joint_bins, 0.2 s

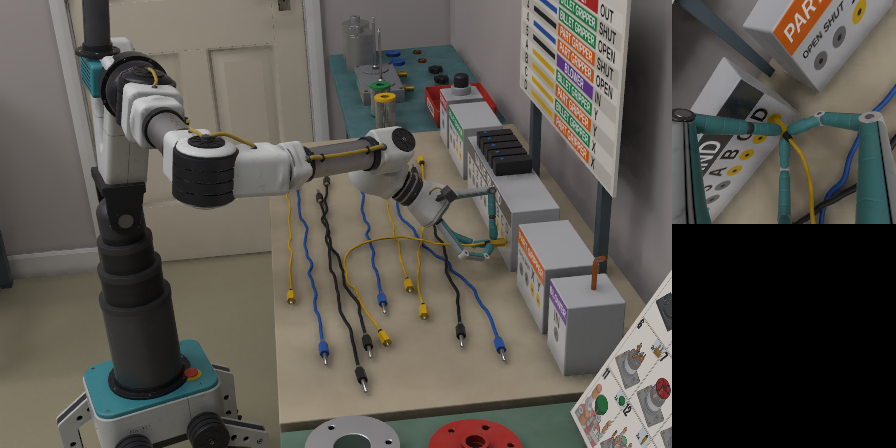R joints 85 94 -87 108 -138 46 50, 599 -602 36, 71 -36 -60, -63 7 -78, 10, tips 0 -10 163, 9 7 166, -10 7 165. Torso joints 251. Base. Camera -250 -1906 877, 33 83 -45, 91 -40 -6

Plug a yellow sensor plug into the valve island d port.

128 126 128 125 128 128 127 9 128 127 129 128 128 128 128 128 128 128 128 128 128
